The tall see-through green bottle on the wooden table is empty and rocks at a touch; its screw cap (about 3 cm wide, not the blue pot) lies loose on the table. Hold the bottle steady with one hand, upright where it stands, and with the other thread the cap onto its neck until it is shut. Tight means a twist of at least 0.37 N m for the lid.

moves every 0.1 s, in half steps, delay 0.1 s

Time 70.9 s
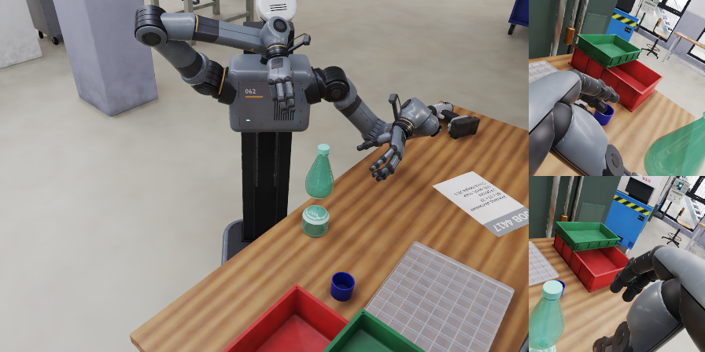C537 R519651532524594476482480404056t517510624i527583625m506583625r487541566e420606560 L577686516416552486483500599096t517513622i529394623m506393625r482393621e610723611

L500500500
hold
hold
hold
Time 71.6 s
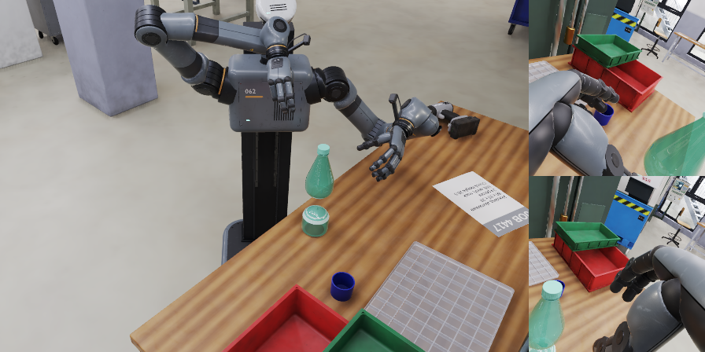C537 R519651532524594476482480404056t517510624i527583625m506583625r487541566e420606560 L577687516416552486483500599096t517513622i529394623m506393625r482393621e610723611

hold
hold
hold
hold
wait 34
done
